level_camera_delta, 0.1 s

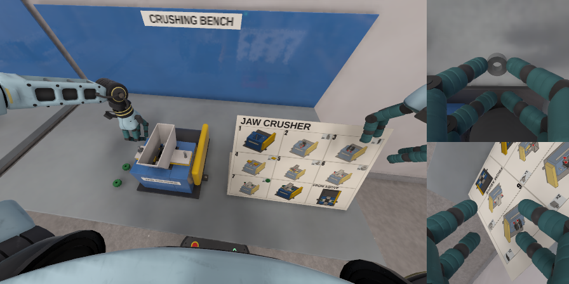R 355 234 173, 1 100 0, -42 0 91, 36, tips 19 -26 131, 19 26 131, -19 26 131, -19 -26 131. L -314 475 393, 0 100 1, 13 -1 99, 16, tips 19 15 131, 19 -17 131, -19 -8 129, -19 11 129. Camera 548, 0 80 61, 100 0 0

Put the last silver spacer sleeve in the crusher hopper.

R500500500500500500501t500500501i500500500m500500500r500501500 L506458497499500500485t500494498i500508498m500502499r500497500
